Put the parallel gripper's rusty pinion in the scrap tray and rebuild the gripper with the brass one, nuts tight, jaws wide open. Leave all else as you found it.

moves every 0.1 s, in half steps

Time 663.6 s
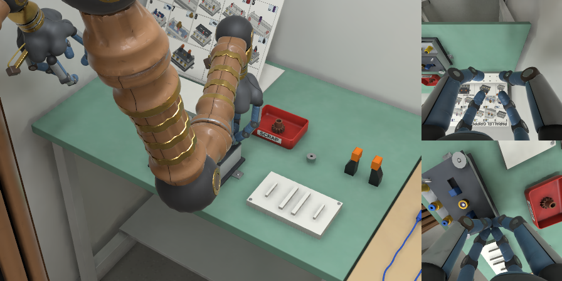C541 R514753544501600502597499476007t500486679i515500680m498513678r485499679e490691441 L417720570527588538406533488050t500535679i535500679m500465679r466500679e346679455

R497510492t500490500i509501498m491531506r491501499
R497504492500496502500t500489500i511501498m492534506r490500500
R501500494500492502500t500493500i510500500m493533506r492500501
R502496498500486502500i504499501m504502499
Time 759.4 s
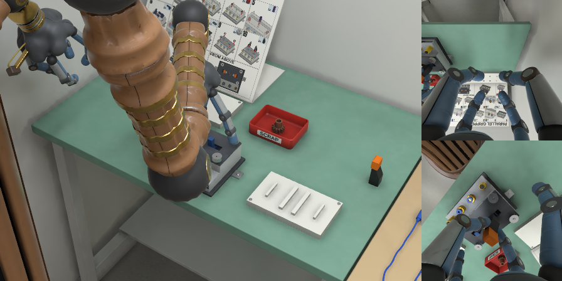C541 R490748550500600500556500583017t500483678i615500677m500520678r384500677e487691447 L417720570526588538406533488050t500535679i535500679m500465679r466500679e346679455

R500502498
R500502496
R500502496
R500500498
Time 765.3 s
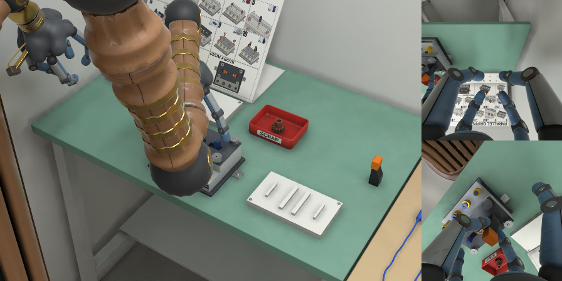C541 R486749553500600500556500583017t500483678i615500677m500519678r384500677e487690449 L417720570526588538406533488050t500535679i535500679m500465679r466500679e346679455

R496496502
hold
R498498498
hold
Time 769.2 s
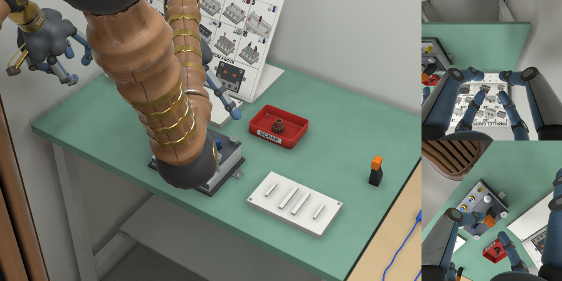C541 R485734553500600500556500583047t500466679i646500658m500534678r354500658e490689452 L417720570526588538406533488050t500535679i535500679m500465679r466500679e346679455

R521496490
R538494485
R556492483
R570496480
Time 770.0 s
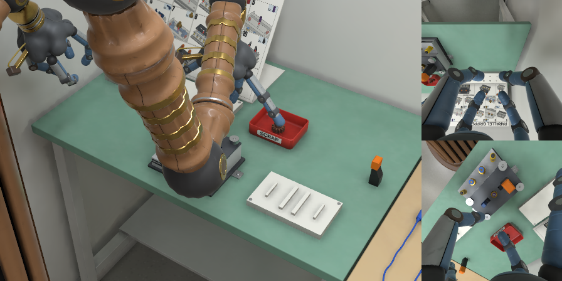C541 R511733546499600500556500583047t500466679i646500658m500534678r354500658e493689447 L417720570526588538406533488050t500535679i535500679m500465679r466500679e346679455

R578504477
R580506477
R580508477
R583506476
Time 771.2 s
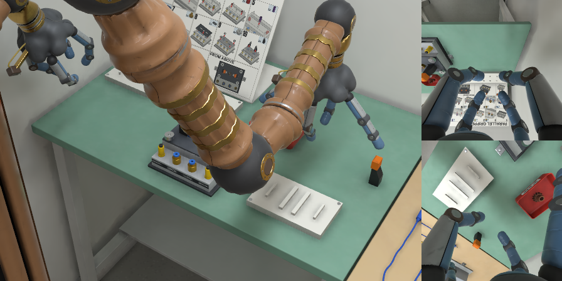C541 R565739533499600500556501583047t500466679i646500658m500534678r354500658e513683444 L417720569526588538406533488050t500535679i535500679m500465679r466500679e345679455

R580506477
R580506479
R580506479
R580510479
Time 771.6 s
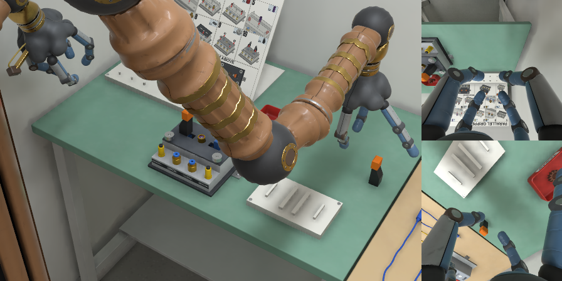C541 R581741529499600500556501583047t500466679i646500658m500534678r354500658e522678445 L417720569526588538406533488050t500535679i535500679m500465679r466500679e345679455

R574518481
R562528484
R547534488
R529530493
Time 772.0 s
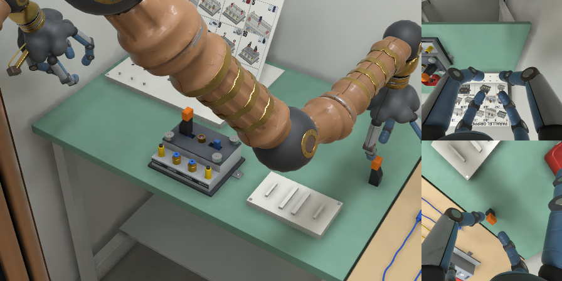C541 R598747525499600500556501583048t500466679i646500658m500534678r354500658e530672447 L417720569526588538406533488050t500535679i535500679m500465679r466500679e345679455

R513520495
R504508498
hold
hold
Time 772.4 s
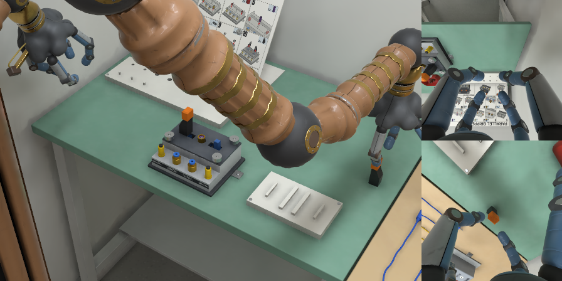C541 R601750525499600500556500583048t500466679i646500658m500534678r354500658e531671448 L417720569526588538406533488050t500535679i535500679m500465679r466500679e345678455

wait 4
R496498500
hold
hold
hold
R496502500t500501499
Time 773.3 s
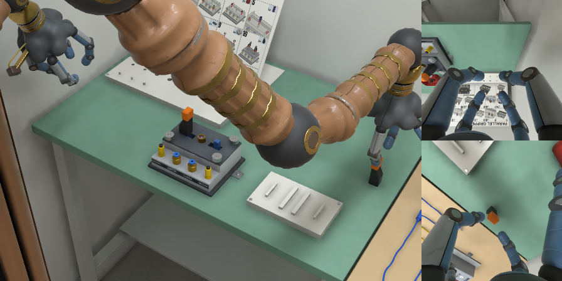C541 R600750525500600500556500583048t500466679i646500658m500534678r354500658e531672448 L417720569526588538406533488050t500535679i535500679m500465679r466500679e345679455

R496508500t500506498i498500502m500494498r502500502
R496520500t500502500i500500499m500499500r500500499
R496528500t500503499i499500500m500495498r501500501
R498536500t500508496i496500503m500487494r505500504
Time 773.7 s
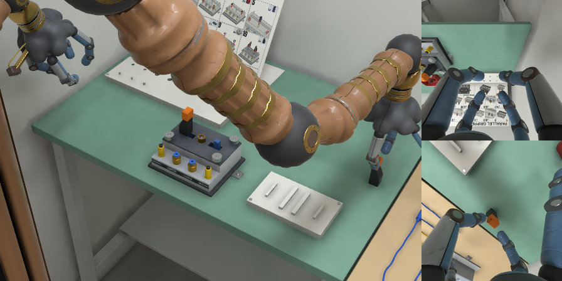C541 R600755525499600500556500583041t500470678i643500660m500531677r355500658e530672448 L417720569526588538406533488050t500535679i535500679m500465679r466500679e345679455

R500538498t500501500i503500497m500500501r499500500
R498536498t500503499i503500497m500497499r503500503
R496530498t500494503i503500497m500508504r497500497
R496520498t500495502i503500497
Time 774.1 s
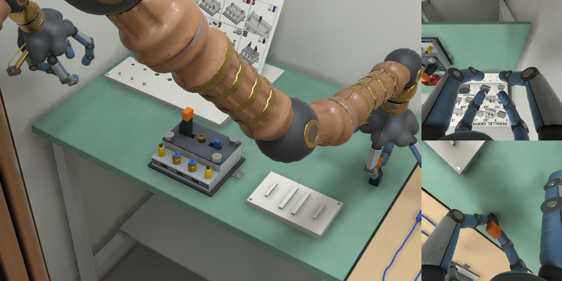C541 R600763525499600500556500583034t500473677i638500664m500526676r356500660e530671450 L417720569526588538406533488050t500535679i535500679m500465679r466500679e345679455

R496510498
Ri506500495r495500496
Rr495500496
R498498500
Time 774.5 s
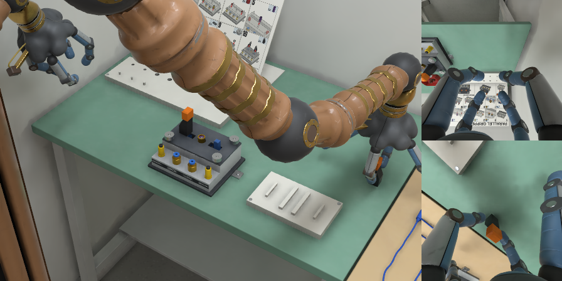C541 R600765524499600500556500583043t500468679i639500664m500531678r357500660e530671450 L417720569526588538406533488050t500535679i535500679m500465679r466500679e345679455

Ri505500496
Rt500503500i507500494m500498500
Rt500505500m500496500
Rt500505500
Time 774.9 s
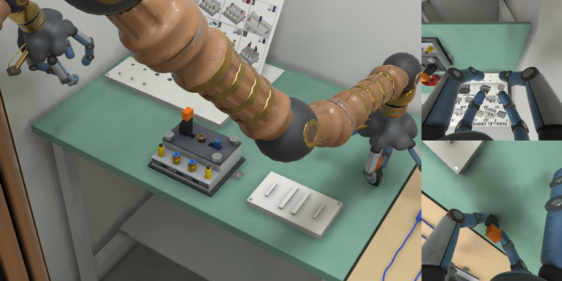C541 R600765525500600500556500583041t500470679i644500660m500531679r354500658e530671451 L417720569526588538406533488050t500535679i535500679m500465679r466500679e345679455

Rt500505500m500496500
Rt500505500m500496500
Rt500505500m500496500
Rt500505500m500495500
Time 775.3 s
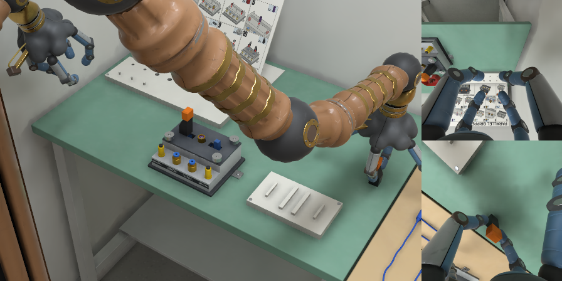C541 R600765524500600500556500583030t500476679i646500657m500526679r354500658e530671451 L417720569526588538406533488050t500535679i535500679m500465679r466500679e345679455

Rt500505500m500495500
Rt500505500m500495500
Rt500501500m500495500
Rt500508495i498500502m500488493r502500501
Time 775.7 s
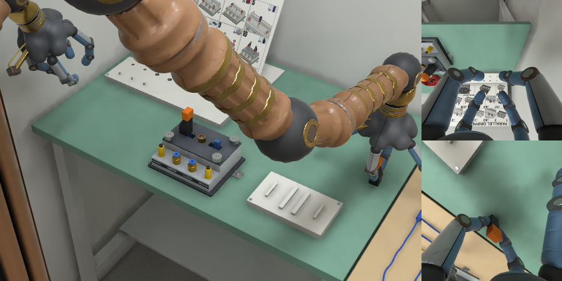C541 R600765524500600500556500583021t500481680i646500657m500522680r354500658e530671451 L417720569526588538406533488050t500535679i535500679m500465679r466500679e345679455

Rt500517489i495500505m500475484r505500504
Rt500525483i491500508m500466475r508500506
Ri491500507m500468477r508500506
Rt500523485i492500506r508500506
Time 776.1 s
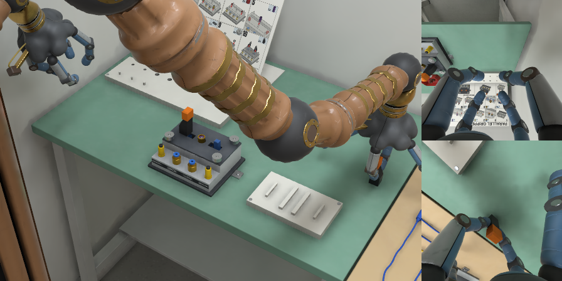C541 R600765524500600500556500583017t500483678i640500663m500520678r360500662e530671451 L417720569526588538406533488050t500535679i535500679m500465679r466500679e345679455

Ri492500506m501467478r508500506
Ri492500505r508500505
Ri492500505r508500505
Rr508500505
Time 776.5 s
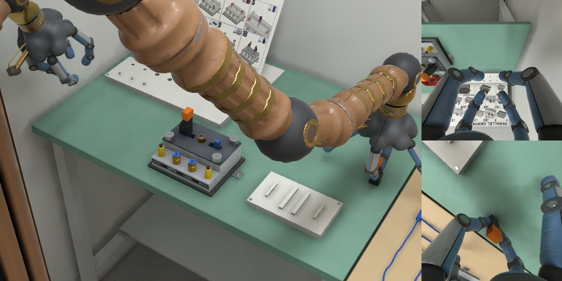C541 R600765524500600500556500583017t500483678i629500670m500520678r370500669e530671451 L417720569526588538406533488050t500535679i535500679m500465679r466500679e345679455

R498496498i494500503r508500505
R498488500i494500503r509500504
R498476500i494500503r508500504
R496460502i494500503r506500503
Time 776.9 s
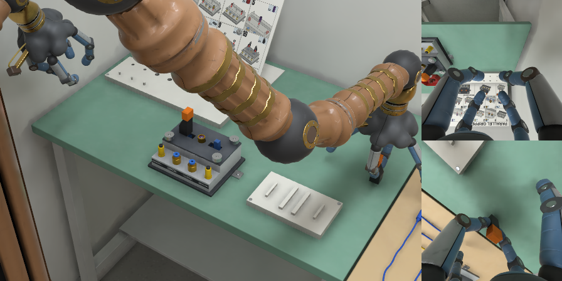C541 R600763525500600500556500583017t500483678i622500675m500520678r382500675e530671450 L417720569526588538406533488050t500535679i535500679m500465679r466500679e345679455

R490448503e505500488
R477440506
R463438507i497500501
R449440507
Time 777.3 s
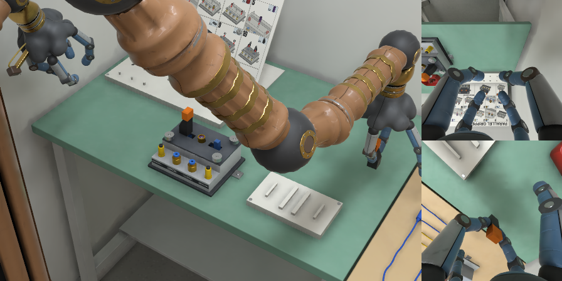C541 R596750526500600501556499583017t500483678i617500677m500520678r384500677e528674446 L417720569526588538406533488050t500535679i535500679m500465679r466500679e345678455

R443444509
R441448511
R441454513
R434468514
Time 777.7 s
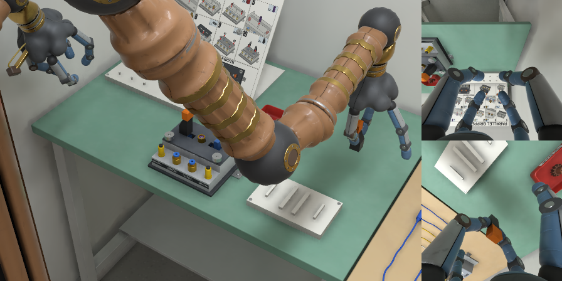C541 R584739528500600501556499583017t500483678i615500677m500520678r385500677e522678444 L417720569526588538406533488050t500535679i535500679m500465679r466500679e345679455

R428482513
R425494509
R425498509
R423500511
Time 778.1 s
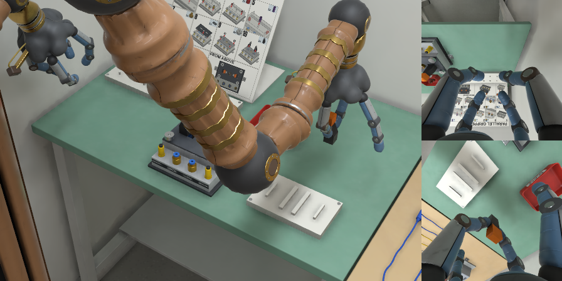C541 R570737530500600500556500583017t500483678i615500677m500519678r385500677e513683443 L417720569526588538406533488050t500535679i535500679m500465679r466500679e345679455

R425500511
R425500511
R425500509
R425500509
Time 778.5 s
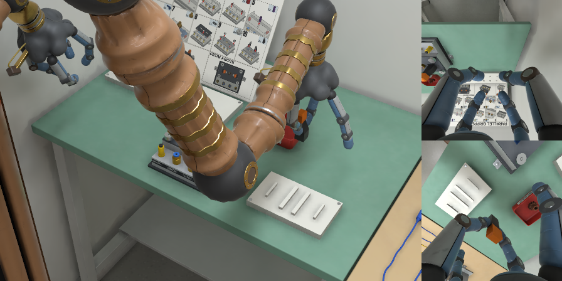C541 R551737533500600500556500583017t500483678i615500677m500519678r385500677e504687442 L417720569526588538406533488050t500535679i535500679m500465679r466500679e345679455

R425498509
R425500509m499467477
R423502509e474508496
R425502511
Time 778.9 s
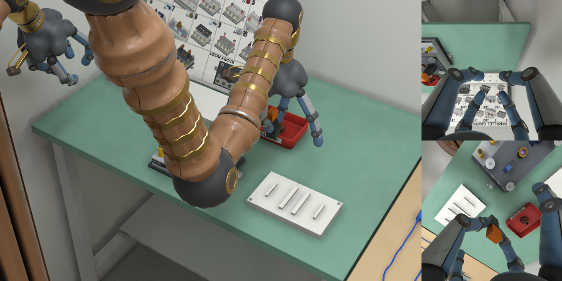C541 R535737536500600500556500583017t500483678i615500677m499519678r385500677e496689441 L417720569526588538406533488050t500535679i535500679m500465679r466500679e346679455

R427502509
R425500509
R423498509
R423498509
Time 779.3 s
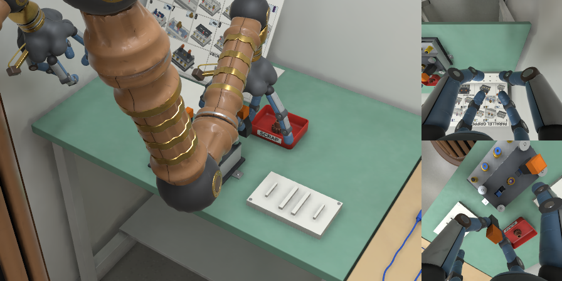C541 R518738538500600500556500583017t500483678i615500677m499519678r385500677e490691441 L417720570526588538406533488050t500535679i535500679m500465679r466500679e346679455

R427502509
R439512506
R455520506
R478522504
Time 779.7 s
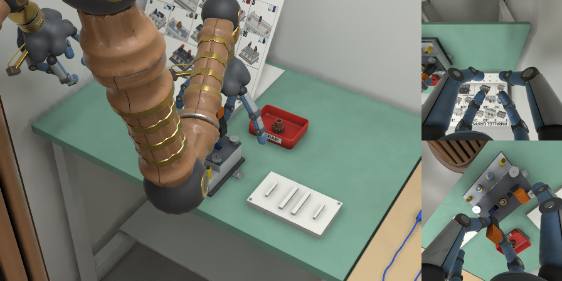C541 R505740540500600500556500583017t500483678i615500677m499519678r385500677e485692441 L417720570526588538406533488050t500535679i535500679m500465679r466500679e346679455

R494520499
R500512496
hold
Rt500522486m501467477
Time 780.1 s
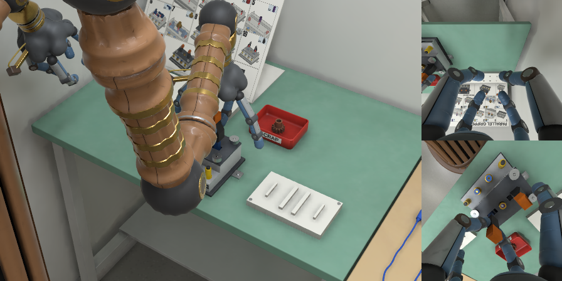C541 R504743540500600500556500583017t500483678i615500677m499519678r385500677e484692440 L417720570526588538406533488050t500535679i535500679m500465679r466500679e346679455

hold
hold
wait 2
R502500498
hold
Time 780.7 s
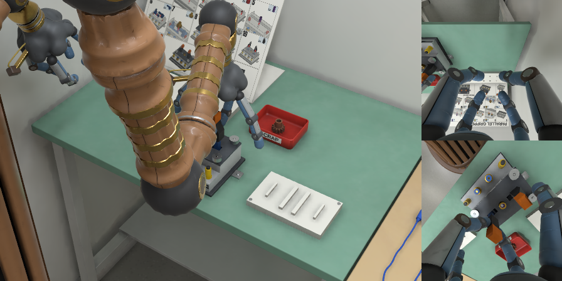C541 R505743540500600500556500583017t500483678i615500677m500519678r385500677e484692440 L417720570526588538406533488050t500535679i535500679m500465679r466500679e346679455

R500498498
hold
R498498498
hold
R496502496
R497504494
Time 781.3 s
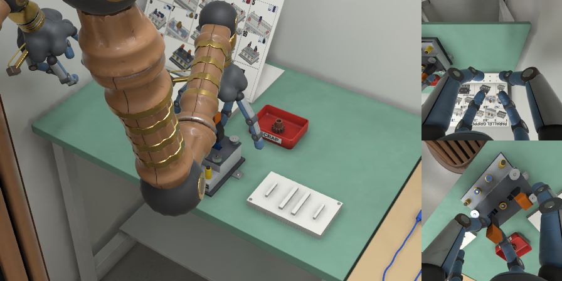C541 R504744540500600500556500583017t500483678i615500677m500519678r385500677e484692440 L417720570526588538406533488050t500535679i535500679m500465679r466500679e346679455

R499504494
R498502496
hold
hold
hold
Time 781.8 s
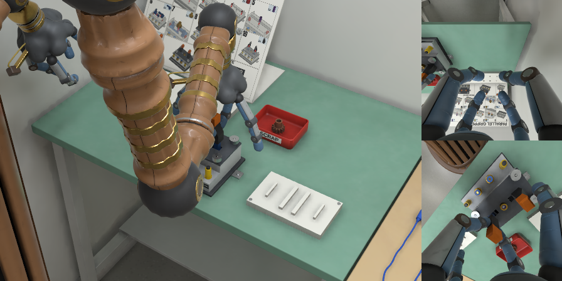C541 R504744540500600500556500583017t500483678i615500677m500519678r385500677e483692440 L417720570526588538406533488050t500535679i535500679m500465679r466500679e346679455

R500500500
R500502500
hold
R500500498
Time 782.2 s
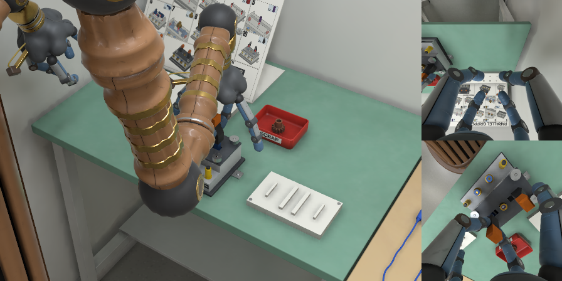C541 R504745540500600500556500583017t500483678i615500677m500519678r385500677e483692440 L417720570526588538406533488050t500535679i535500679m500465679r466500679e346679455

R498502498
hold
R498504498
hold
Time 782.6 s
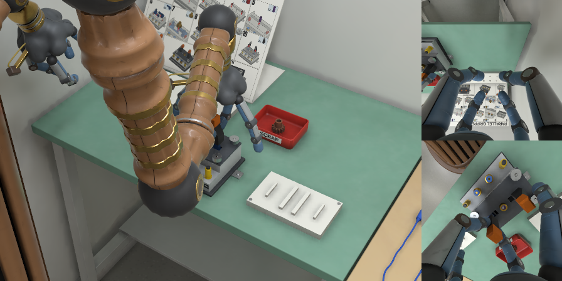C541 R504745540500600500556500583017t500483678i615500677m500519678r385500677e483692440 L417720570526588538406533488050t500535679i535500679m500465679r466500679e346679455

R500504498
R500506498
R500506496
R500504498
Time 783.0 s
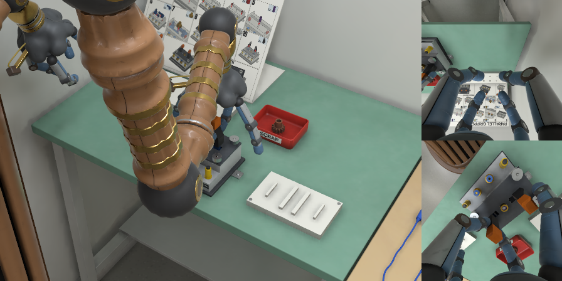C541 R504747540500600500556500583017t500483678i615500677m500519678r385500677e483693439 L417720570526588538406533488050t500535679i535500679m500465679r466500679e346679455

R500504498
R500506498
R500504498
R500502498
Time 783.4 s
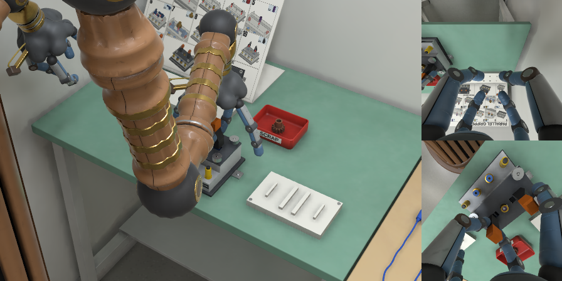C541 R505748540500600500556500583017t500483678i615500677m500519678r385500677e482693439 L417720570526588538406533488050t500535679i535500679m500465679r466500679e346679455

R498502498
R498502498
R498502498
R498502498
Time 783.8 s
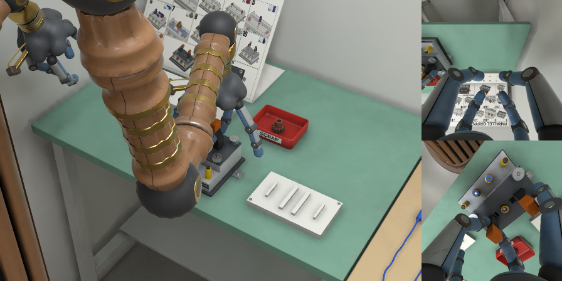C541 R504749540500600500556500583017t500483678i615500677m500519678r385500677e482693439 L417720570526588538406533488050t500535679i535500679m500465679r466500679e346679455

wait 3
R498502498
R498504498
hold
R498504498
hold
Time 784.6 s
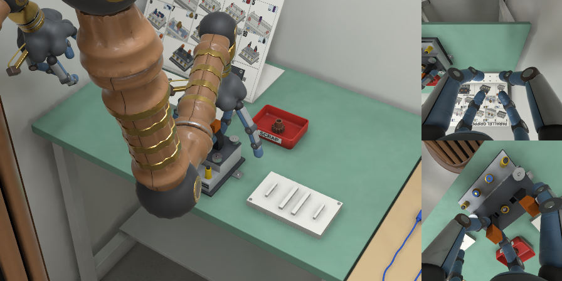C541 R504749540500600500556500583017t500483678i615500677m500519678r385500677e482693439 L417720569526588538406533488050t500535679i535500679m500465679r466500679e346679455

R498504500
R498506500
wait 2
R498508500
R500508500
hold
R498510498
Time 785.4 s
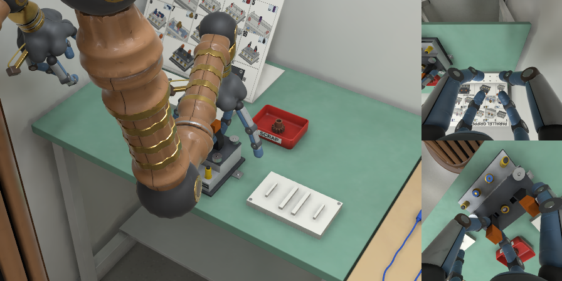C541 R504750540500600500556500583017t500483678i615500677m500519677r385500677e482693439 L417720569526588538406533488050t500535679i535500679m500465679r466500679e346679455

hold
R500512500
hold
R500498498
hold
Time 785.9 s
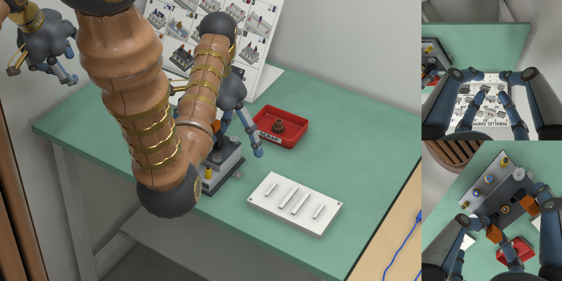C541 R504749540500600500556500583017t500483678i615500677m500519678r385500677e482693439 L417720569526588538406533488050t500535679i535500679m500465679r466500679e346679455

hold
R498500498
hold
hold
hold
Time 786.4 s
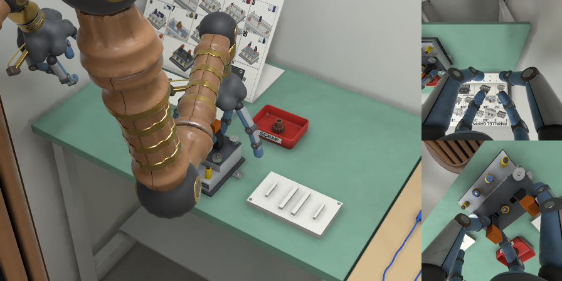C541 R504749540500600500556500583017t500483678i615500677m500519678r385500677e482693439 L417720570526588538406533488050t500535679i535500679m500465679r466500679e346679455

hold
hold
R500498498
hold
hold
R498496498
R498494498
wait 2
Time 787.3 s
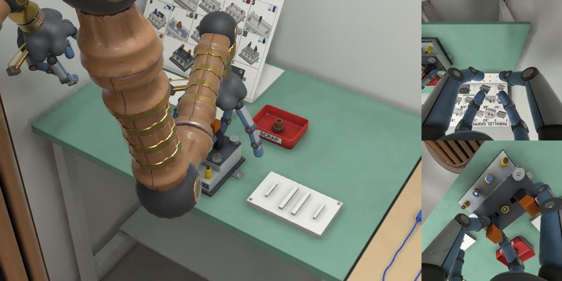C541 R504749540500600500556500583017t500483678i615500677m500519678r385500677e482693439 L417720570526588538406533488050t500535679i535500679m500465679r466500679e346679455

R500494498
hold
R498498498
hold
hold
R500498498
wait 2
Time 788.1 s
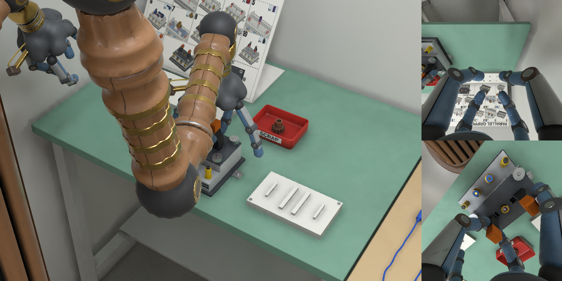C541 R504749540500600500556500583017t500483678i615500677m500519678r385500677e482693439 L417720570526588538406533488050t500535679i535500679m500465679r466500679e346679455

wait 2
R500498498
hold
R502498496
hold
R500498496
R500498496
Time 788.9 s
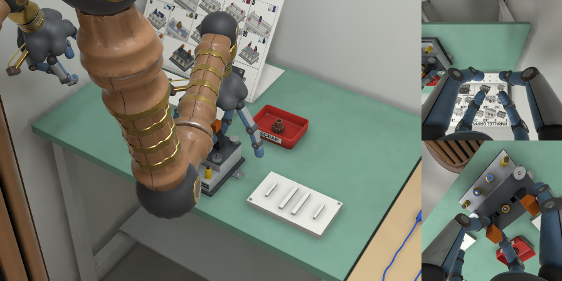C541 R505749539500600500556500583017t500483678i615500677m500519678r385500677e482693439 L417720570526588538406533488050t500535679i535500679m500465679r466500679e346679455

R502498496
hold
R500498496
R502498496
R502500496
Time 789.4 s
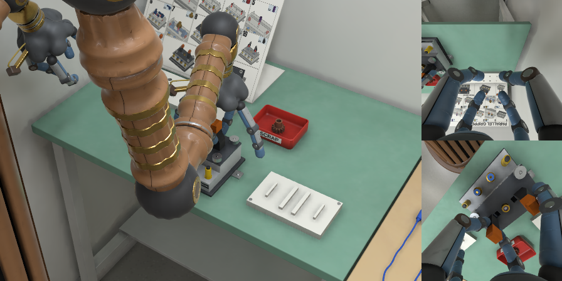C541 R505749539500600500556500583017t500483678i615500677m500519678r385500677e482693439 L417720570526588538406533488050t500535679i535500679m500465679r466500679e346679455

R503500494
R505498494
hold
R500498498
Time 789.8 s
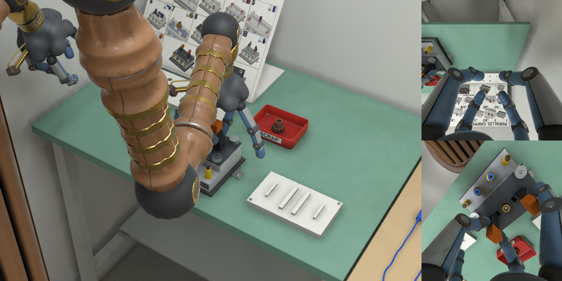C541 R505749539499600500556500583017t500483678i616500677m500519678r385500677e482693439 L417720570526588538406533488050t500535679i535500679m500465679r466500679e346679455

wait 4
Rm498467477
Rt500513493m499481489
Rt500501499m500498499
R500500498t500499500m500501500
Rt500499500m500501500
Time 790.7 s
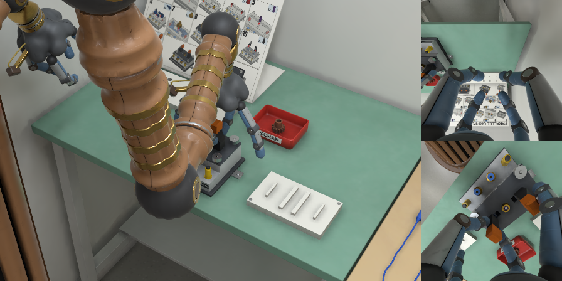C541 R505749539500600500556500583021t500480679i616500677m500521678r385500677e482693439 L417720570526588538406533488050t500535679i535500679m500465679r466500679e346679455

Rt500499499m500501499
Rt500498499m500502499
Rt500490500i507500497m500509500r489500494
Rt500484501i523500487m500515501r483500491
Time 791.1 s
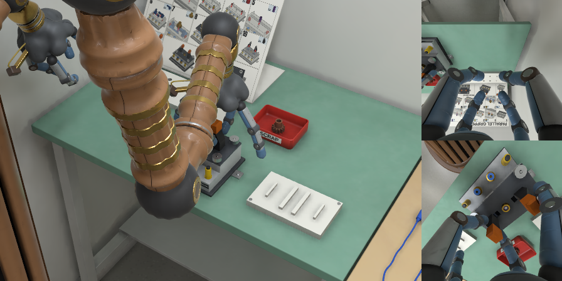C541 R506749539500600500556500583033t500474678i620500675m500526678r379500675e482693439 L417720570526588538406533488050t500535679i535500679m500465679r466500679e346679455

Rt500487501i520500488m500512501r483500490
Rt500494500i517500488r484500489
R498498498t500499500i511500491r486500489
Ri509500493r489500492
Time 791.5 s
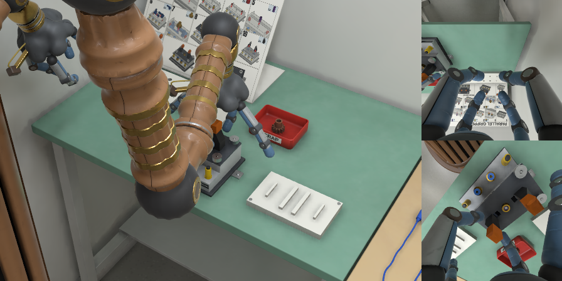C541 R506749539500600500556500583052t500464679i642500661m500536678r359500661e482693439 L417720570526588538406533488050t500535679i535500679m500465679r466500679e346679455

Rr493500495
hold
R498498498
R498496498
R498494500
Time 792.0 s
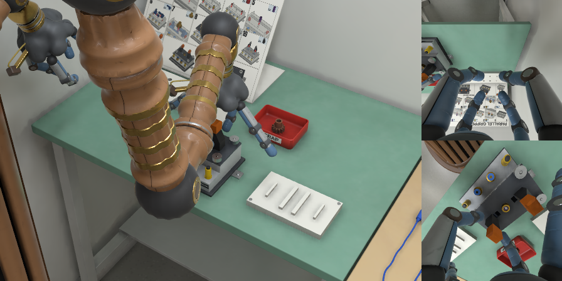C541 R505749539500600500556500583052t500464679i646500658m500536678r354500658e482693439 L417720570526588538406533488050t500535679i535500679m500465679r466500679e346679455

R496488502
R491482505r500500499
R485476509
R479474514r499500499
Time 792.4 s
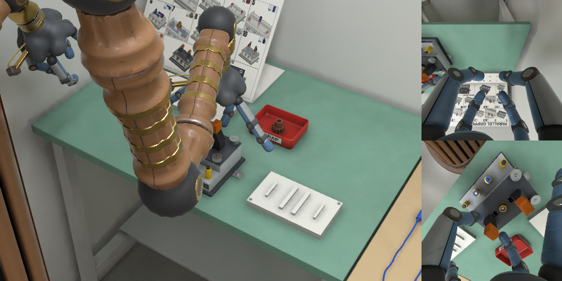C541 R503746541500600500556500583052t500464679i646500658m500536678r357500660e483692440 L417720570526588538406533488050t500535679i535500679m500465679r466500679e346679455

R472478518r497500497
R470484515r497500497
R477490514r495500496
R485494509
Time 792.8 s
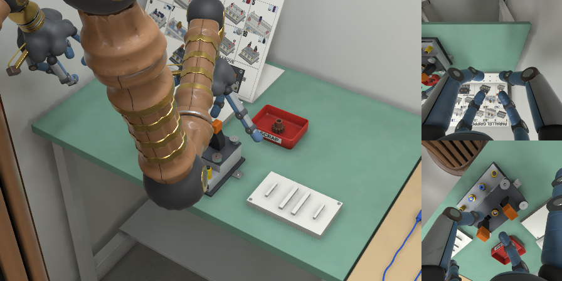C541 R498742544500600500556500583052t500464679i646500658m500536678r359500662e485691443 L417720570526588538406533488050t500535679i535500679m500465679r466500679e346679455

R494496501r495500496
hold
hold
hold
